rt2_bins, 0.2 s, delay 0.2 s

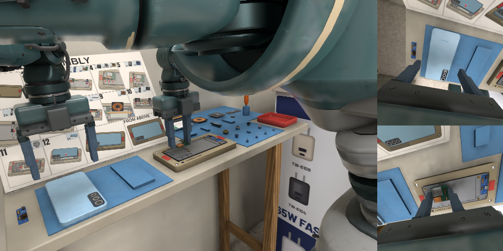R 373 74 40, 0 0 -100, 1 -100 0, 38. L 362 341 74, 0 0 -100, 1 -100 0, 92. Base. Camera -116 395 271, 77 -56 -31, -60 -80 -6

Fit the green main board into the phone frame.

0 128 130 126 128 128 128 180 128 128 128 128 128 128 43 128 128 128
